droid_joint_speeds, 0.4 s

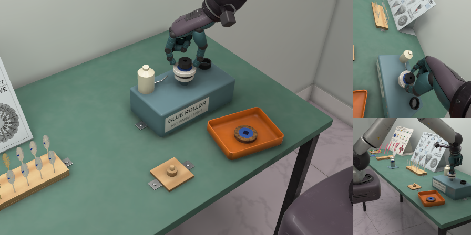R joints 20 41 22 88 29 37 -80, 615 62 140, -1 0 -100, 58 81 0, 25, tips 15 19 125, 15 75 125, 7 44 74, -10 40 66, -21 39 59. Torso joints 630. Camera -166 581 791, 63 -41 -66, -51 -86 4

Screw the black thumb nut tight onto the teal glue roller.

[0.00, -0.01, 0.00, 0.00, 0.00, 0.02, 0.01, 0.73, 0.000, 0.000, 0.000, 0.000, 0.000, 0.000, 0.000, 0.000, 0.000, 0.000, 0.000, 0.000, 0.000, 0.000, 0.000, 0.000]
